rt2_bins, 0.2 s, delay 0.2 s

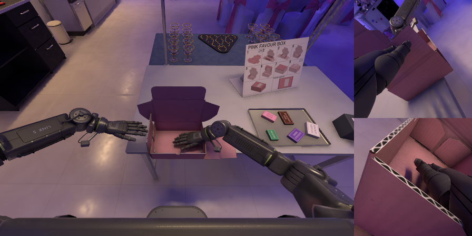R 425 -68 765, -7 10 -99, 13 99 9, 25, tips 47 87 63, 22 120 81, 4 129 86, -15 122 82, -33 103 72. L 419 206 872, 2 -31 -95, -7 95 -31, 24, tips 47 -87 62, 22 -120 82, 4 -127 87, -15 -123 80, -34 -104 71. Base. Head 0 53. Camera 123 2 1415, 60 0 -80, 0 -100 0

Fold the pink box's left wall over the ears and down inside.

0 128 128 128 128 128 128 225 128 128 128 128 128 128 128 128 128 128 128 127 128 128 128 128 128 128 128 128 128 175 128 128 128 128 128 128 128 127 127 128 128 128 128 128 128 128 128 128 128 128
